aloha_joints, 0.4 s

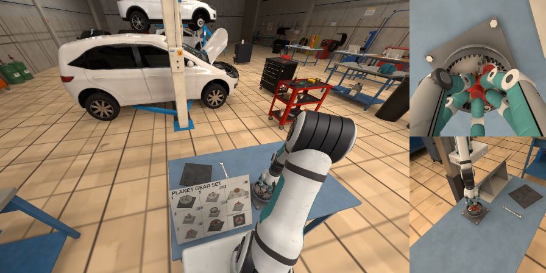R joints 43 26 122 0 32 -52, 381 -300 120, 0 0 -100, 99 15 0, 22, tips 0 -19 147, 18 -6 146, 11 16 146, -11 15 146, -18 -6 147. Torso joints 805. Base. Camera 25 165 883, 76 -18 -63, -23 -97 0
[0.753, 0.452, 2.125, 0.002, 0.560, -0.901, 0.14, 0.000, -0.019, 0.147, 0.018, -0.006, 0.146, 0.011, 0.016, 0.146, -0.011, 0.015, 0.146, -0.018, -0.006, 0.147, 0.805, 0.000, 0.000, 0.000]

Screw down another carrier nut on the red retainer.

[0.739, 0.459, 2.140, 0.003, 0.542, -1.747, 0.14, 0.000, -0.019, 0.147, 0.018, -0.006, 0.146, 0.011, 0.016, 0.147, -0.011, 0.015, 0.146, -0.018, -0.006, 0.147, 0.805, 0.000, 0.000, 0.000]
